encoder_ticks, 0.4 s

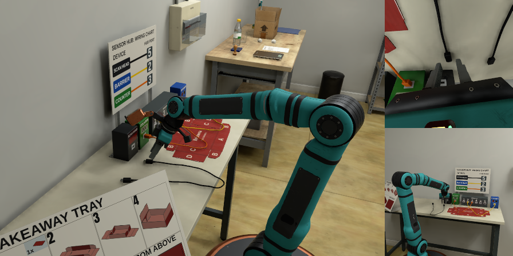R joints 76 -16 124 21 51 -47, 238 -476 48, 35 -30 -89, 64 77 0, 34. Base. Camera 893 516 767, -58 -68 -45, -77 63 5
2918,1871,3456,2284,2625,1516,34,0,0,2048

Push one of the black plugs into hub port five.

2932,1863,3493,2367,2561,1451,34,0,0,2048
